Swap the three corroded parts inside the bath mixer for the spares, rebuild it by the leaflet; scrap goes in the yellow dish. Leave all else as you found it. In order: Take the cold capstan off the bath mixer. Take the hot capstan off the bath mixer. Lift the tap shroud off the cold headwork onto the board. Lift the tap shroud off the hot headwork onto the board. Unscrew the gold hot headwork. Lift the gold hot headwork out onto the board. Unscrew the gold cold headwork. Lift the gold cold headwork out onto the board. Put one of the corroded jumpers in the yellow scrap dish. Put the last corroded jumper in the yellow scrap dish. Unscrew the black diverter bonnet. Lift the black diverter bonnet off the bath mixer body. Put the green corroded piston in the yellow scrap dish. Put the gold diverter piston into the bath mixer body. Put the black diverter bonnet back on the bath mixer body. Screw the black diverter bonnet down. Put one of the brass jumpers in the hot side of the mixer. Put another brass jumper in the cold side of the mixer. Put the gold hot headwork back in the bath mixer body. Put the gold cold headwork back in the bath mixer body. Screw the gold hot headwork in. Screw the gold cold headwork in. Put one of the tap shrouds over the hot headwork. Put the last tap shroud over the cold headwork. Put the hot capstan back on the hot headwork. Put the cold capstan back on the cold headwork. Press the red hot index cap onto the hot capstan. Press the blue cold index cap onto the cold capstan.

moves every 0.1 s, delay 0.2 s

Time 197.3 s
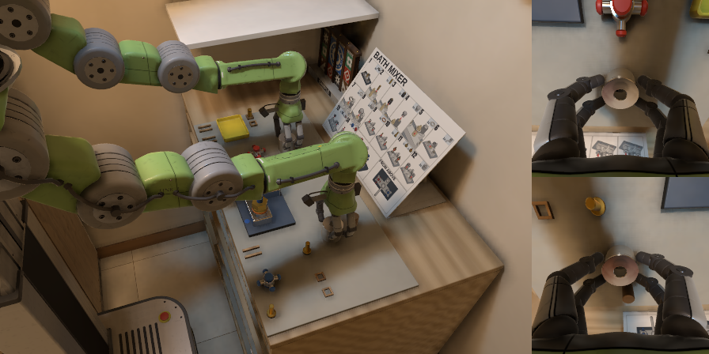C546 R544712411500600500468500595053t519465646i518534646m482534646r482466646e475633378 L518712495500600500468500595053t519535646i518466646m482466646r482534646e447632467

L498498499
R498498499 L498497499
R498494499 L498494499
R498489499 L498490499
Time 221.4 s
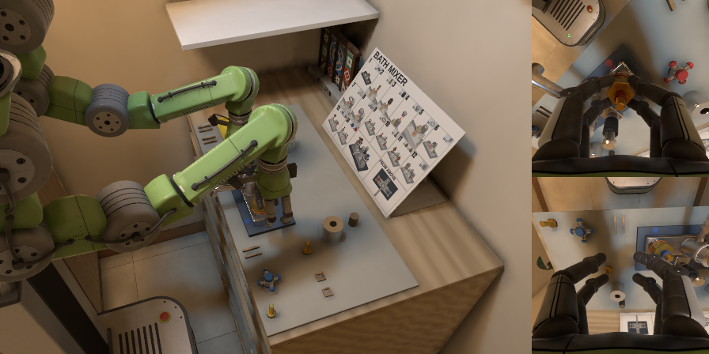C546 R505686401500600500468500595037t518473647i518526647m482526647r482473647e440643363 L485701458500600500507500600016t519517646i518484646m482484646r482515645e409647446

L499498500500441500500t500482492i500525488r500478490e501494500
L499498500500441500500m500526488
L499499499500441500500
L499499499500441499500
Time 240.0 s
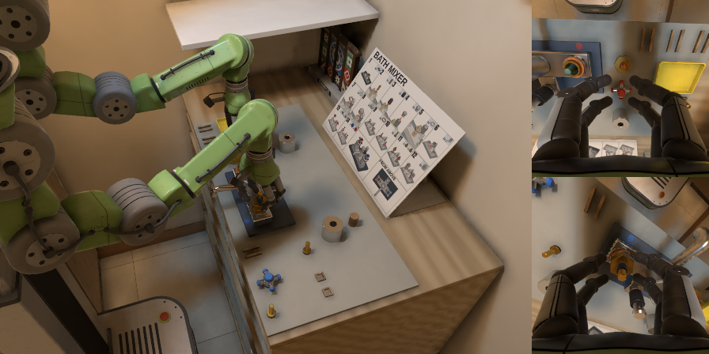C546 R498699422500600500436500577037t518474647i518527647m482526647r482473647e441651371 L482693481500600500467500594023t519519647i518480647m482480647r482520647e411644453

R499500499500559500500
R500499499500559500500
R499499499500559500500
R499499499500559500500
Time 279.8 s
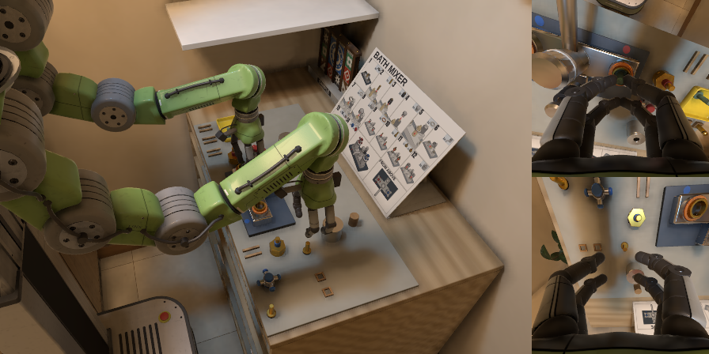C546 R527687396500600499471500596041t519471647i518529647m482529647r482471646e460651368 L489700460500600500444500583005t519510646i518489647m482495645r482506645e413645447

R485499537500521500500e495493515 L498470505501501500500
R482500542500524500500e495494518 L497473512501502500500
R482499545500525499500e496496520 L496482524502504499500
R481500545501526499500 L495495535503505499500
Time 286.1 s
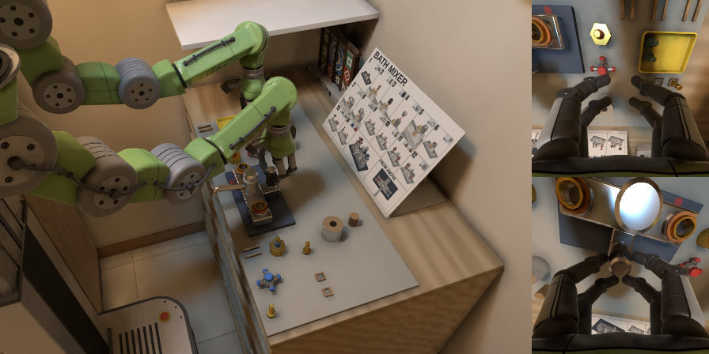C546 R509701447500600500461500592037t518474647i518527647m482514644r482486643e456646391 L492693497500600500467500595027t519522646i518478647m482479646r482521646e423640462

R498499490500556500500t500505500
R497500492500550500500m500500501r500500501
R497500493500542500500t500510496i500486495m500488495r500512495
R498499496500523500500t500518492i500474489m500476489r500524489
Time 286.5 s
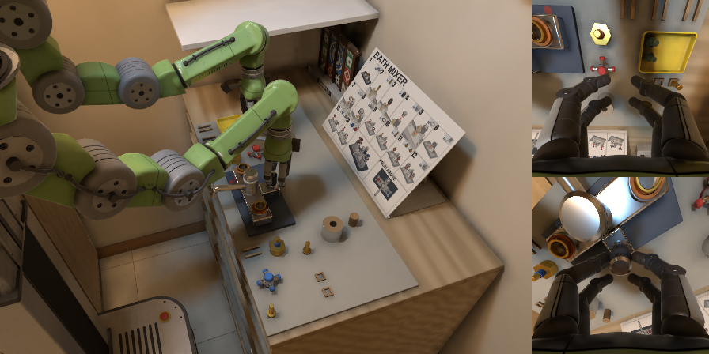C546 R509701443500600500539500592029t518478647i518523647m482519647r482481647e455649389 L492693497500600500467500595027t519522646i518478647m482479646r482521646e423640462

R499499498500503500500t500521491i500471487m500474487r500526487
R501498502500481500500t500518493i500474489m500485493r500514493
R502498504500465500500i500475490m500490496r500510496
R501498506501453500500t500515494i500478491m500492497r500508497
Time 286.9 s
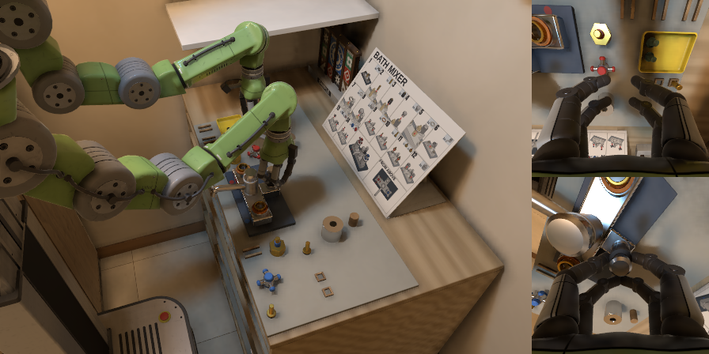C546 R509702443500600499547501588024t518480646i518521646m482505641r482494641e455649388 L492693497500600500467500595027t519522646i518478647m482479646r482521646e423640462

R500498507501446500500t500514495i500480493m500494498r500506498
R498498508500443500500t500513496i500482494m500496499r500504499
R496498507500443500500t500511496i500484495m500497499r500503499
R494498506500443500500t500510497i500486496m500498500r500502500
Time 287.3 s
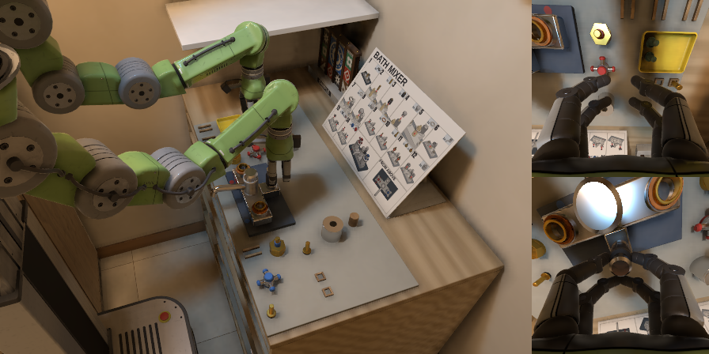C546 R510701446500600500474500597025t518480646i518521646m482506642r482494642e456646391 L492693497500600500467500595027t519522646i518478647m482479646r482521646e423640462

R493498505501444500500t500509497i500488496m500501500r500499500
R493498503500449500500t500507498i500490497m500503501r500498501
R493498501500458500500t500505499i500493498r500498501
R496498500500477500500t500502499i500498499m500499500r500500501
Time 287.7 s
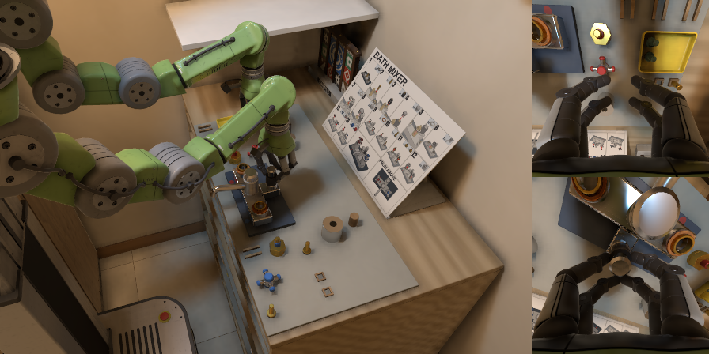C546 R507701449500600500412500548026t518480646i518521646m482507643r482492643e455645392 L492693497500600500467500595027t519522646i518478647m482479646r482521646e423640462

R499499498500497500500t500500499i500501500m500499500r500501500
R502499497500518500500t500499500i500501500m500500499r500500499
R504499495500535500500t500498500i500501500m500502500r500499499
R505499494500547500500t500498500i500502500m500503500r500497500
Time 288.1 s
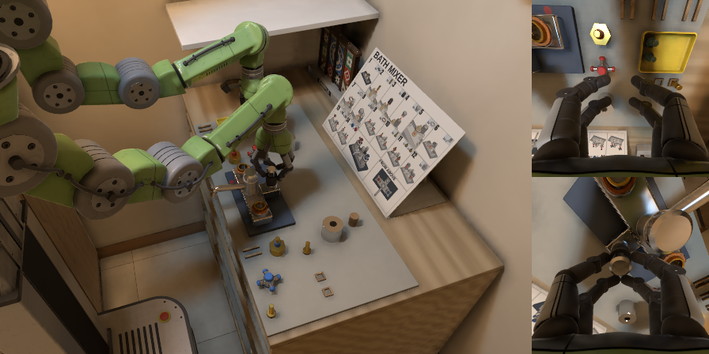C546 R507701449500600500408500540029t518478646i518523647m482508643r482492643e455645392 L492693497500600500467500595027t519522646i518478647m482479646r482521646e423640462

R505499493500554500500t500495500i500506500m500508501r500491501
R504499491500557500500t500495500i500507500m500515503r500485503
R502499490500557500500t500503500i500496500m500508503r500493503
R500499490500557500500i500495500
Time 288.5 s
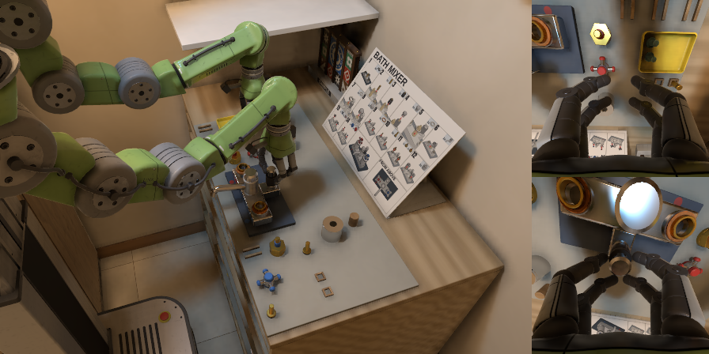C546 R509701447500600500461500592038t518473647i518528647m482515644r482484644e456646391 L492693497500600500467500595027t519522646i518478647m482479646r482521646e423640462

R498499490500556500500m500499501
R497499491500551500500t500504500i500495500
R497500493500542500500t500506498i500491497m500493498r500507498
R498500496500523500500t500516494i500476491m500478491r500522491
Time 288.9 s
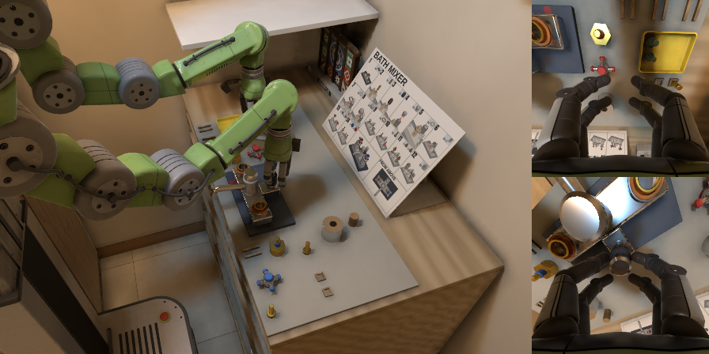C546 R509701443500600500547500589028t518479647i518523647m482519646r482482646e455648389 L492693497500600500467500595027t519522646i518478647m482479646r482521646e423640462

R499499498500502500500t500525488i500465482m500467482r500532482
R501499501500481500500t500521490i500470486m500478488r500522488
R502498504500465500500t500519492i500473488m500487494r500513494
R501498506501453500500t500516494i500477491m500491497r500509497
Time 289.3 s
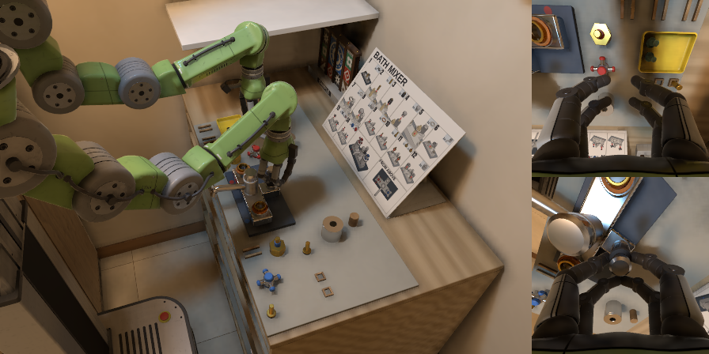C546 R509701443500600500547501588023t518481646i518520646m482505641r482495641e455648388 L492693497500600500467500595027t519522646i518478647m482479646r482521646e423640462

R500498507501446500500t500514495i500479493m500493498r500507498
R498498508500443500500t500513496i500481494m500495498r500505498
R496498507500443500500t500511497i500484495m500497499r500503499
R494498506501443500500t500508497i500488496m500501500r500500501
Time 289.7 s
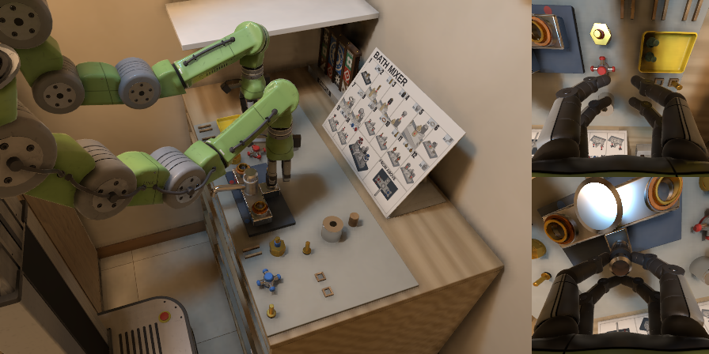C546 R510701446500600500474500597024t518480646i518521646m482506642r482494642e456646391 L492693497500600500467500595027t519522646i518478647m482479646r482521646e423640462

R493498505501444500500t500506499i500492498m500501501r500499501
R493499503500449500500t500502499i500497499m500499500r500500499
R493499501500457500500t500499500i500500499m500499500
R495499500500475500500i500501499m500500499r500500499
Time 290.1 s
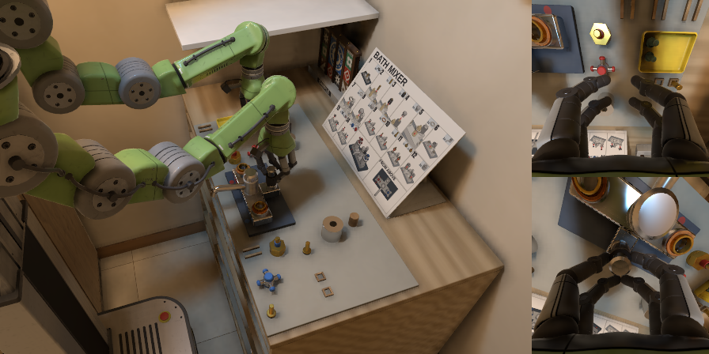C546 R507701449500600500412500548026t518479647i518521647m482508643r482493643e455645392 L492693497500600500467500595027t519522646i518478647m482479646r482521646e423640462

R498499499500491500500t500499500i500501500m500501500r500499500
Rt500498499i500502500m500503499r500498500
Rt500495499i500505500m500508501r500492501
Rt500493500i500507500m500515503r500485503
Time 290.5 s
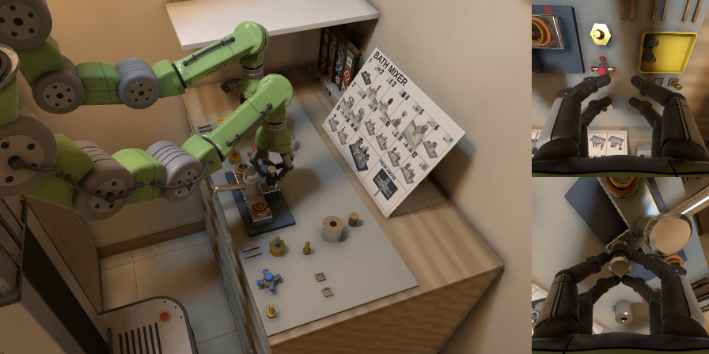C546 R506701449500600500404500527030t518477647i518523647m482508643r482492642e455645392 L492693496500600500467500595027t519522646i518478647m482479646r482521646e423640462

R499499498500502500500t500496500i500504500m500515503r500485503
R499499498500503500500t500499500i500501500m500511502r500488502
R501499497500513500500t500501500i500499500m500506501r500493501
R504499496500528500500m500504501r500496501
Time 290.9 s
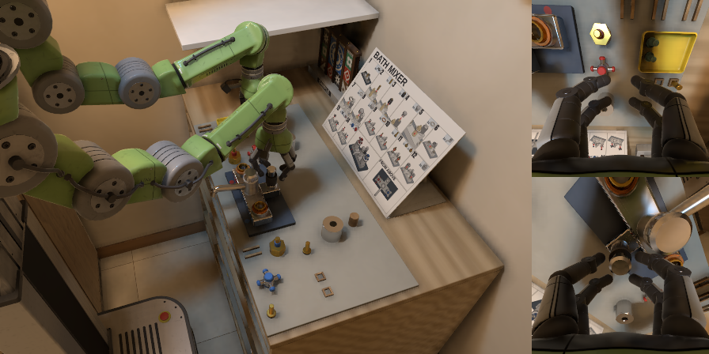C546 R506701449500600500404500529041t518472646i518529646m482523646r482477645e455645392 L492693497500600500467500595027t519522646i518478647m482479646r482521646e423640462

R505499495500541500500
R505499494500550499500
R504499492500555499500
R503499491500557500500
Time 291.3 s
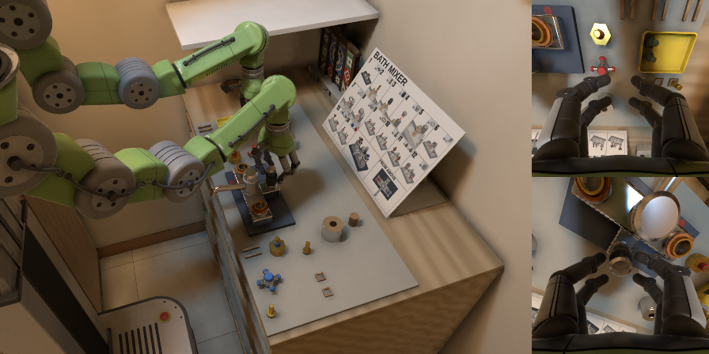C546 R509701448500600500434500575039t518473646i518528646m482527646r482473646e456645392 L492693497500600500467500595027t519522646i518478647m482479646r482521646e423640462

R502499490500557500500t500504500i500495500m500495500r500504500
R500499490500557500500
R498499490500554500500t500504500i500495500m500495500r500504500
R497500491500548500500t500504500i500495500m500495500r500504500
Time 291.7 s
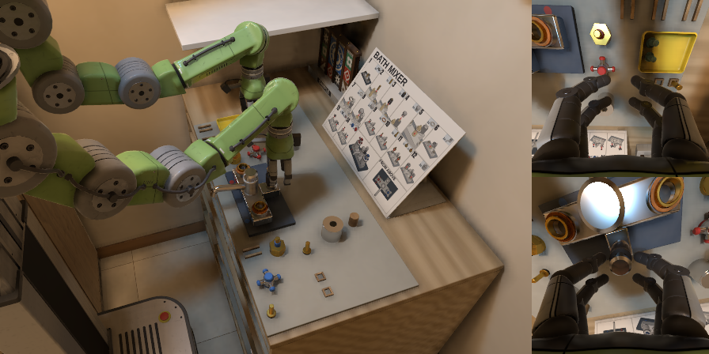C546 R510701444500600500522500597032t518476646i518524646m482523647r482476646e456647390 L492693497500600500467500595027t519522646i518478647m482479646r482521646e423640462

R497500494500533500500t500504500i500495500m500496500r500504500
R498499497500513500500t501500500i500499500m500499500r500501500
R500499500500491500500t500513495i500480492m500481492r500518493
R501499502500473500500t500525488i500463481m500466481r500534482
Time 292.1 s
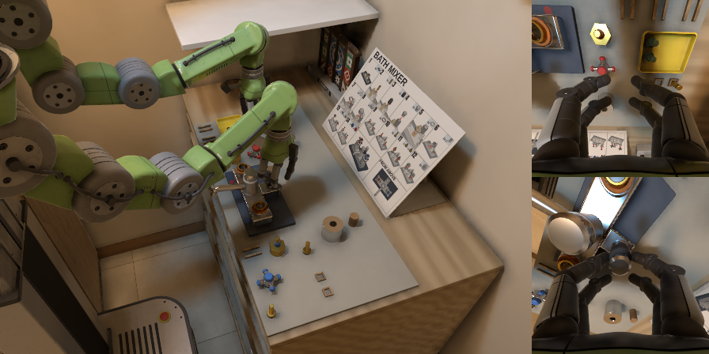C546 R509701442500600500557500582028t518478647i518522647m482520646r482479646e455649388 L492693497500600500467500595027t519522646i518478647m482479646r482521646e423640462

R501499505500459500500t500530485i500458475m500463477r500537478
R500498506501449500500t500525488i500462479m500479488r500521488
R499498507501444500500t500525489i500464482m500482491r500519491
R497498507501443500500t500522491i500467484m500485493r500516493
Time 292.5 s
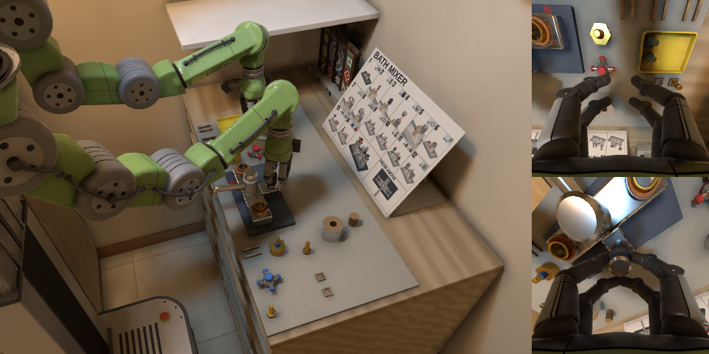C546 R510701445500600500506500600023t519481645i518520646m482504640r482494640e456647390 L492693497500600500467500595027t519522646i518478647m482479646r482521646e423640462

R495498506500443500500t500520492i500469486m500487494r500514493
R494498505500443500500t500518493i500472488m500489495r500511494
R493498504500446500500t500515494i500475490m500492496r500508496
R493498502501452500500t499514496i500478492m500494498r500506498
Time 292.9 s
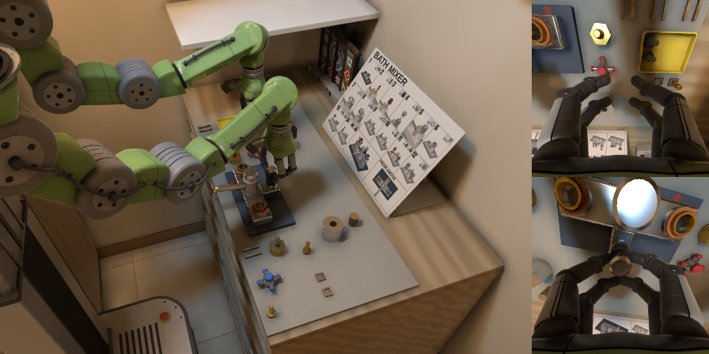C546 R509701448500600500430500571024t519481646i518521646m482505641r482494641e456645392 L492693497500600500467500595027t519522646i518478647m482479646r482521646e423640462

R494498500501467500500t500507498i500488497m500497499r500503499e499503501 Le502498501
R497499498500487500500t500501500i500499500m500499500r500501500
R500499497500508500500t500499500i500501500m500501500r500500499
R503499496500527500500t500499499i500501499r500499499
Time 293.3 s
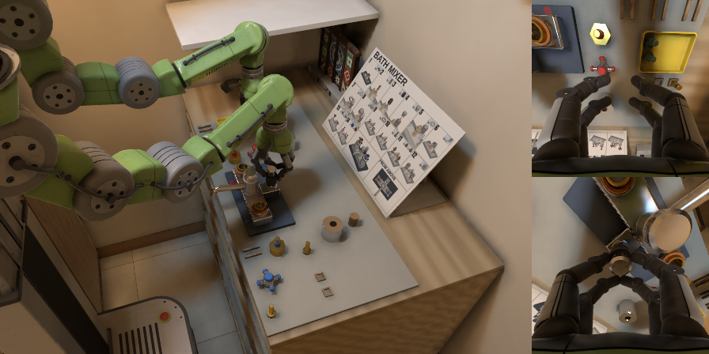C546 R507701449500600500405500530026t519480646i518521647m482506642r482493642e455645392 L492693497500600500467500595027t519522646i518478647m482479646r482521646e423640462

R505499494500542500500t500499499i500501499m500502499r500499499
R505499493500551500500t500498499i500502499m500502499r500498500
R504499492500556500500t500494501i500506500m500514503r500487503
R504499491500557500500t500495501m500516504r500485504
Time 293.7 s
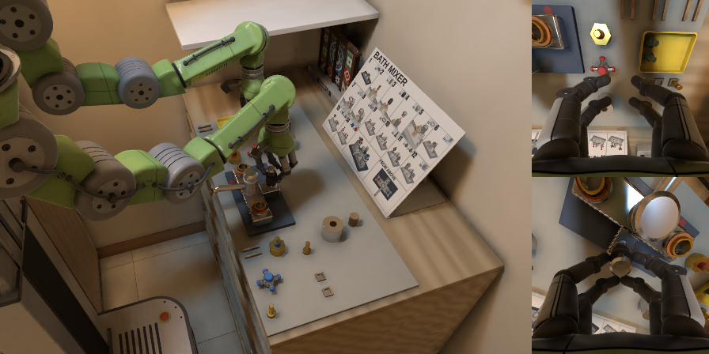C546 R508701448500600500434500575030t518478646i518524646m482508641r482491642e456646391 L492693497500600500467500595027t519522646i518478647m482479646r482521646e423640462

R502499490500557500500t500503501i500496501m500508505r500493504
R500499490500557500500t500505500i500496500
R498499491500554500500t500505500i500495500
R496499492500548500500t500504500i500494500m500499500
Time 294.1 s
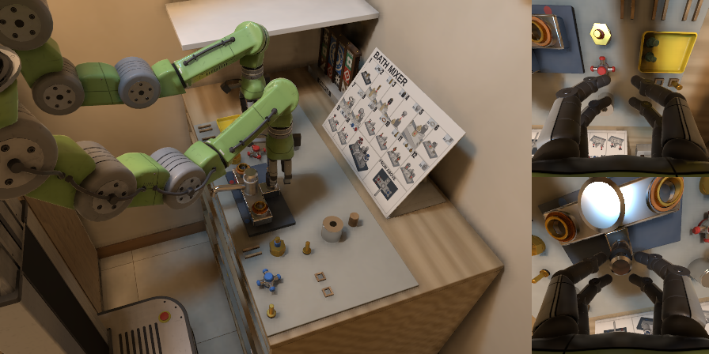C546 R510701444500600500513500599031t518477647i518525647m482520647r482480646e456648389 L492693497500600500467500595027t519522646i518478647m482479646r482521646e423640462

R496500494500533500500t500503499i500495499m500495498r500504499
R498500497500513500500t500511496i500485495m500485494r500514495
R500499500500491500500t500517492i500475489m500476489r500523489
R501499503500472500500t500517493
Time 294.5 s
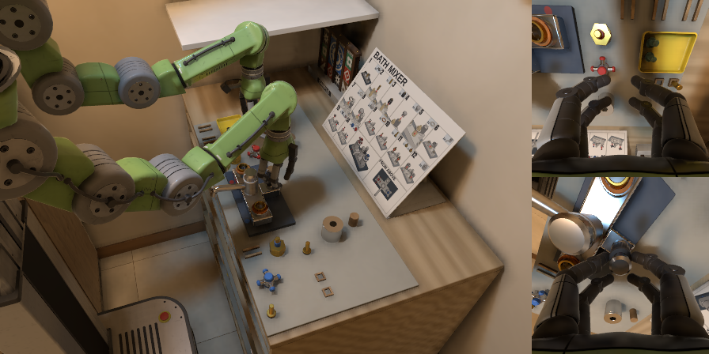C546 R509701442500600500557500582026t518479646i518522647m482514645r482486645e455650388 L492693496500600500467500595027t519522646i518478647m482479646r482521646e423640462

R502498505500459500500t500516494i500477491m500489495r500511495
R501498506500449500500t500514495i500479492m500492497r500508497
R499498507500444500500t500513496i500481493m500493498r500507498
R497498507500443500500t500512496i500482494m500495498r500506498
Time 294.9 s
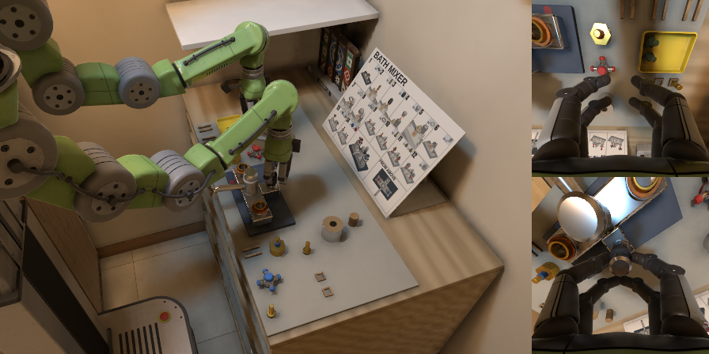C546 R510701444500600500506500600024t519480646i518521646m482505642r482494642e456647390 L492693497500600500467500595027t519522646i518478647m482479646r482521646e423640462

R495498507501442500500t500511497i500484495m500496499r500504499
R494498505501443500500t500509497i500487496m500499500r500501500
R493498503500447500500t500507498i500490497m500502501r500499501
R493499502500453500500t500505499i500492498m500504502r500497502
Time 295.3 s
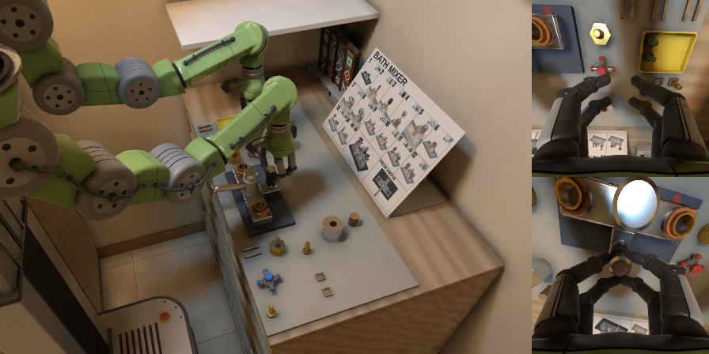C546 R509701448500600500429500571025t519480647i518521646m482506643r482493643e455646391 L492693497500600500467500595027t519522646i518478647m482479646r482521646e423640462

R494499500500467500500t500503499i500496499m500501500r500499500
Rt500501500i500499500m500498499r500501499
R500499497500508500500t500499500i500501500m500499499r500501499
R503499496500527500500i500501500r500499500
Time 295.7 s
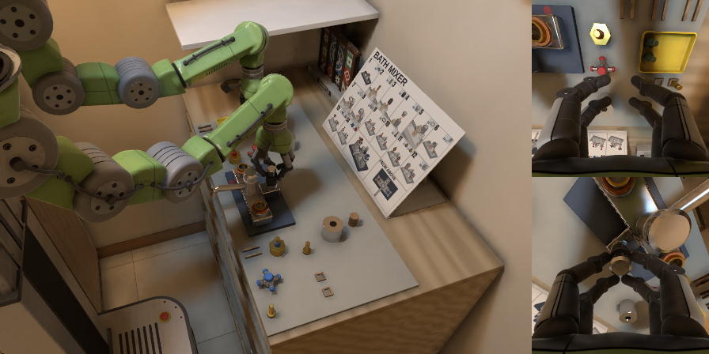C546 R507701449500600500405500530027t519479647i518522647m482508643r482492644e455645392 L492693497500600500467500595027t519522646i518478647m482479646r482521646e423640462

R505499495500542500500t500498500i500502500m500502500r500498500
R506499494500551500500t500497499i500503499m500503500r500497500
R505500492500556500500t500493500i500508500m500515502r500486502
R503499491500557500500t500495500i500506500m500516503r500485503
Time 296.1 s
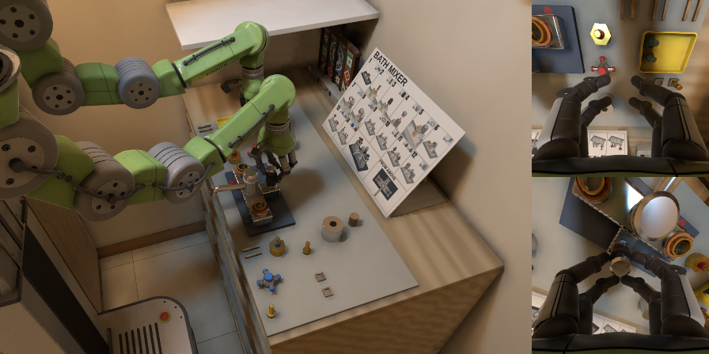C546 R509701448500600500434500575032t518477647i518524647m482509643r482490643e456645391 L492693496500600500467500595027t519522646i518478647m482479646r482521646e423640462

R501499490500557500500t500505500i500495500m500507503r500494503
R499499490500557500500t500506500i500493500
R498499490500554500500t500506500i500495500
R497499491500547500500t500504500i500495500
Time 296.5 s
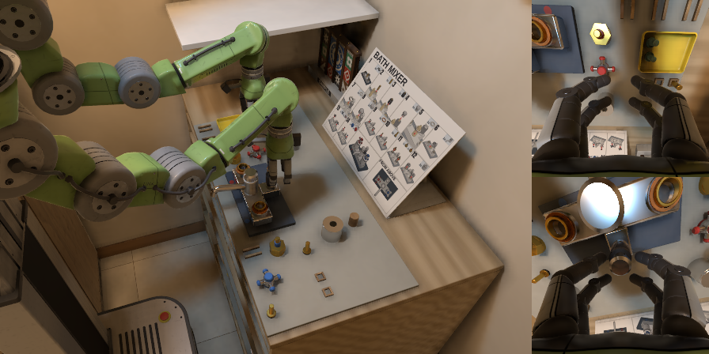C546 R510701444500600500513500599031t518477647i518524647m482520646r482480647e456647389 L492693497500600500467500595027t519522646i518478647m482479646r482521646e423640462

R497499494500532500500t500505498i500493498m500494498r500507498
Rt500513495i500481493m500482493r500519492
R500499500500492500500t500520491i500471487m500473487r500527486
R501499503500472500500t500517493i500475489m500482491r500518491
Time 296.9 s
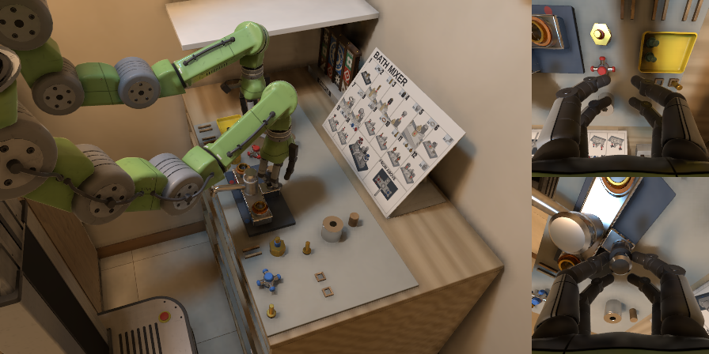C546 R509701442500600500556500583025t518480646i518521646m482508643r482493642e455649388 L492693496500600500467500595027t519522646i518478647m482479646r482521646e423640462

R501498505500458500500t500515495i500478492m500491497r500509497
R500498507501449500500t500513495i500481493m500494498r500506498
R499498507501445500500t500512496i500483494m500496499r500504499
R497498507500443500500t500510497i500486496m500498500r500501500
